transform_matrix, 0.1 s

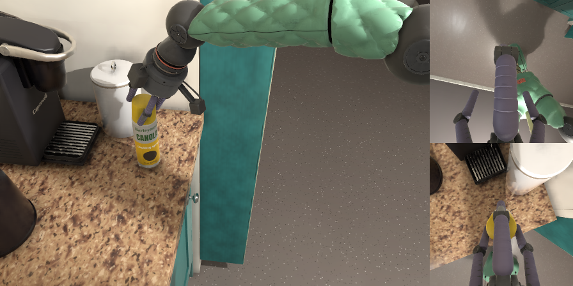R 341 -906 160, 20 -43 -88, -61 -76 23, 56. L 493 -35 294, 0 0 -100, 0 -100 0, 102. Camera 634 -316 669, -47 -56 -69, -78 62 3
right matrix: 0.769 -0.605 0.204 0.341 -0.487 -0.763 -0.426 -0.906 0.413 0.228 -0.881 0.160; gripper: 0.056
left matrix: 1.000 0.000 -0.002 0.493 0.000 -1.000 -0.001 -0.035 -0.002 0.001 -1.000 0.294; gripper: 0.102

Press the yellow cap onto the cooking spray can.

right matrix: 0.775 -0.603 0.192 0.340 -0.497 -0.768 -0.403 -0.903 0.391 0.217 -0.895 0.132; gripper: 0.041
left matrix: 1.000 0.000 -0.001 0.493 0.000 -1.000 0.001 -0.037 -0.001 -0.001 -1.000 0.293
